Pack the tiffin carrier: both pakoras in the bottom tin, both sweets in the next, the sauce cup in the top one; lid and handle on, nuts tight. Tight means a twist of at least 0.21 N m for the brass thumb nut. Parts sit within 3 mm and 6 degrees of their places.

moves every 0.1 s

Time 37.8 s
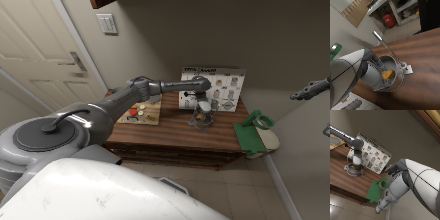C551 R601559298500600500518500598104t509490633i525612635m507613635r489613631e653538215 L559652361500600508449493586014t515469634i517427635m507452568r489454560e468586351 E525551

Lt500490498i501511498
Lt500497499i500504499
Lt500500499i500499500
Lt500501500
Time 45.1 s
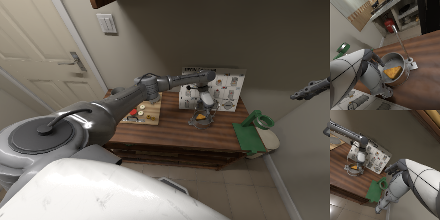C551 R601558298500600500518500598104t509490633i525612635m507613635r489613631e653538215 L563645367500600500451500587052t511496634i516402635m507453580r489456571e478582350 E525551

L499482500
L499490500
hold
hold
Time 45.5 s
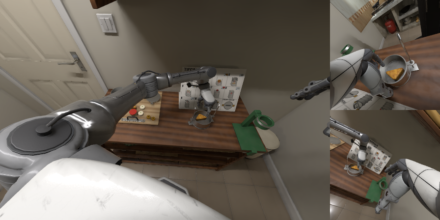C551 R601558298500600500518500598104t509490633i525612635m507613635r489613631e653538215 L563642367500600500451500587052t511496634i516402635m507453580r489456571e478579351 E525551

hold
hold
L489499500500496500500t500497500i500504500
L477498502500490500500t501494500i500507500
L462497506499482499500t501491500i500510500
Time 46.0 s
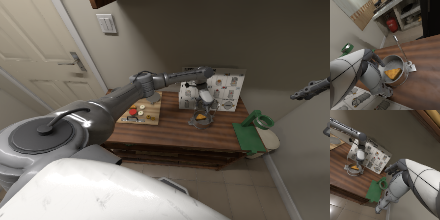C551 R601558298500600500518500598104t509490633i525612635m507613635r489613631e652538215 L559642368500600500445500584048t511494634i516406635m507453580r489456571e470580353 E525551

L449497508499476499500t502489500i500510500
L439497509499472499500t502489500i500511500
L435496509499470499500t501491500i500505500e415501494
L434496509499468499500t500499500i500505500e416496488
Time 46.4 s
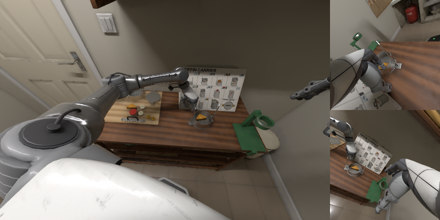C551 R601558298500600500518500598104t509490633i525612635m507613635r489613631e653538215 L536641371501600500418501557029t513481634i516418635m507453580r489456571e437583353 E525551

L434496509499468499500t500500501
L434497509499468498500t500499500
L434497510499469498500t500497500
L434497510499469499500t500496499i500505499
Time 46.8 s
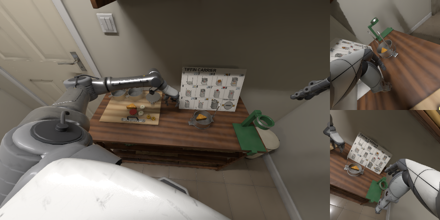C551 R601558298500600500518500598104t509490633i525612635m507613635r489613631e653538215 L512639375503600500402503518027t513480634i516420635m507453580r489456571e404579343 E525551

L435497510500468499500t500499500i500501500
L435497510500468499500t500499500i500499500
L434497510500468499500
L434497510500468500500i500499500
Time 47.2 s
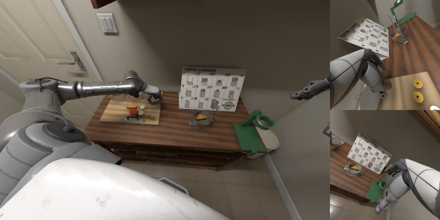C551 R601558298500600500518500598104t509490633i525612635m507613635r489613631e653538215 L482637380505600501406505467025t514478634i516421635m507453580r489456571e381571327 E525551

L434497509501468500500
L435497510501468500500
L436498509501469500500
L439498509501470500500
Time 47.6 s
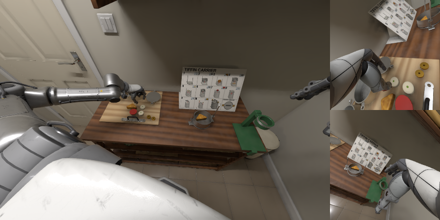C551 R601558298500600500518500598104t509490633i525612635m507613635r489613631e654538215 L455636384505600503430506429025t514478634i516420635m507453580r489456571e368564311 E525551

L445498508501473500500
L458499507501480501500
L472499505501487501500
L485500502501492501500
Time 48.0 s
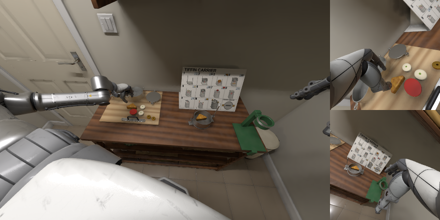C551 R601558298500600500518500598104t509490633i525612635m507613635r489613631e654538215 L437635387504600506454507411025t514478634i516420635m507453580r489456571e362562302 E525551

hold
hold
hold
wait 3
L501499499
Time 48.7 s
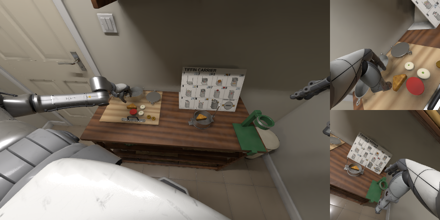C551 R601558298500600500518500598104t509490633i525612635m507613635r489613631e654538215 L436636387503600506457507410025t514478634i516420635m507453580r489456571e362563301 E525551

hold
hold
hold
L504506498
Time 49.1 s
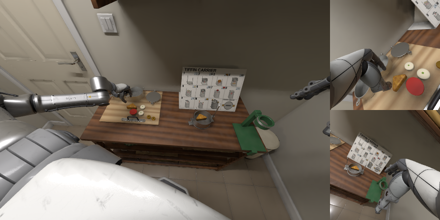C551 R601558298500600500518500598104t509490633i525612635m507613635r489613631e654538215 L436636387503600506457507410025t514478634i516420635m507453580r489456571e362564301 E525551

L509514497
L512521497
L512526497
L508526498
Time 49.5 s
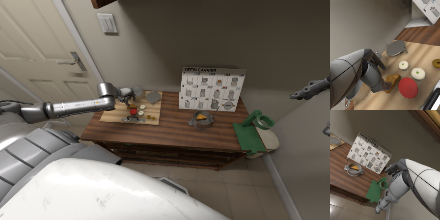C551 R601558298500600500518500598104t509490633i525612635m507613635r489613631e654538215 L441646386503600506457507410025t514478634i516420635m507453580r489456571e365575301 E525551

L504523498
L502519498
L500515499
L500509499
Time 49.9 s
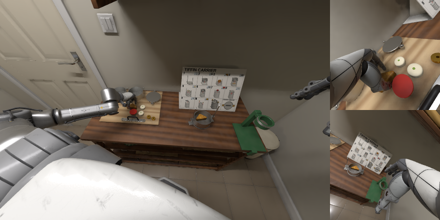C551 R601558298500600500518500598104t509490633i525612635m507613635r489613631e654538215 L441654386503600506457507410025t514478634i516420635m507453580r489456571e367583300 E525551

hold
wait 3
Lt501496500i500503500
Lt501493500i500506500
Lt502490500i500509500
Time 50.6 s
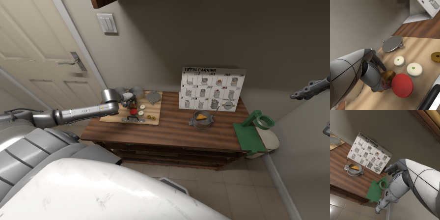C551 R601558298500600500518500598104t509490633i525612635m507613635r489613631e654538215 L441654386503600506457507410021t514475634i516423635m507453580r489456571e367584300 E525551

Lt501493500i500508500
Lt500497499i500504499
Lt500493498i501508498m500500497r500500497
Lt501489497i502511497
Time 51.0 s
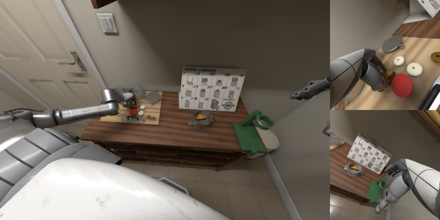C551 R601558298500600500518500598104t509490633i525612635m507613635r489613631e654538215 L441654386503600506457507410014t515471634i517427635m507453578r489456569e367584300 E525551

Lt501488497m500500496r500500497
Lt501487497i501512497m500500497r500500497
Lt501487497m500500497r500500497
L500495499t501487497i501513497m500500497r500500497
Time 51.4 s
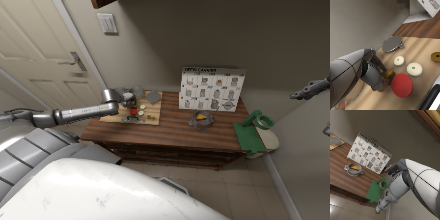C551 R601558298500600500518500598104t509490633i525612635m507613635r489613631e654538215 L441654386503600506457507410013t515470634i516428635m507453575r489456566e367584300 E525551

L500489499t501487497m500500497r500499497
L502480498500501500500t501486496m500500497r500499497
L505471498500503500500t501486496i502513496m500500497r500499497
L517468495500512500500t501486496m500500497
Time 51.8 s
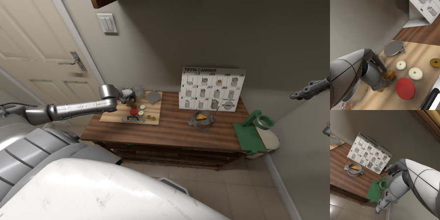C551 R601558298500600500518500598104t509490633i525612635m507613635r489613631e654538215 L443645386503600506454507412013t515470634i517428635m507453570r489455562e366578301 E525551

L535471490500525500500t501486496m500499498r500499498
L548475486500534500500t501486497m500499498
L554477484499538500500t501486497m500498499r500498499
L555478484499539499500t501486497m500499499
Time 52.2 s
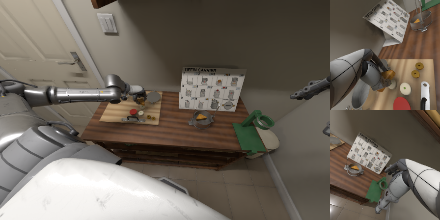C551 R601558298500600500518500598104t509490633i525612635m507613635r489613631e654538215 L463635380505600504417506444014t515470634i517428635m507452568r489453560e369563314 E525551

L555479484499539499500t501486496
L556479483500540499500t501486496e532498540
L557478483499540499500t501486496e539511541
L558478483499540499500t501486496
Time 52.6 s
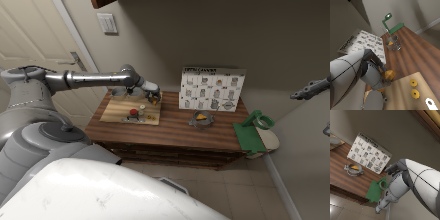C551 R601558298500600500518500598104t509490633i525612635m507613635r489613631e654538215 L486627374506600500400507497014t515470634i517428635m507451568r489453560e381561330 E525551

L559478483499540499500t501486496
L558479483499540500500t501486497
L558479483499540500500t501486497
L558479483500540500500t501487497
